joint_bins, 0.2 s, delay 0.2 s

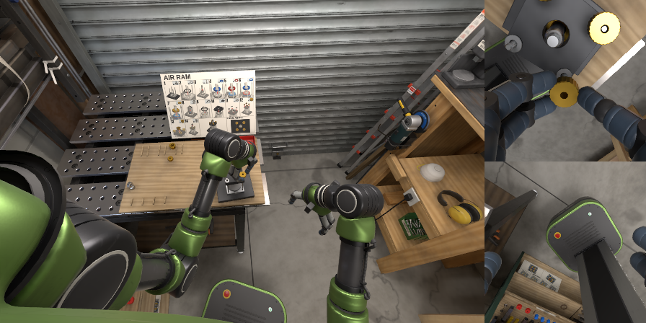R joints -12 -7 135 29 -98 143, 399 -103 188, 0 -1 -100, -50 -87 0, 110, tips 0 -64 146, 12 63 147, -12 63 147. L joints -8 2 123 16 -89 159, 489 135 177, -1 0 -100, 83 -56 0, 16, tips 0 18 144, 12 -16 147, -12 -14 146. Torso joints 816. Base. Camera 101 21 859, 53 16 -83, 29 -96 0

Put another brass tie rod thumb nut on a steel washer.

128 128 128 128 128 128 222 128 128 128 128 128 128 128 128 128 128 127 127 128 130 127 2 128 128 128 128 128 128 128 128 128 128 128 128 128
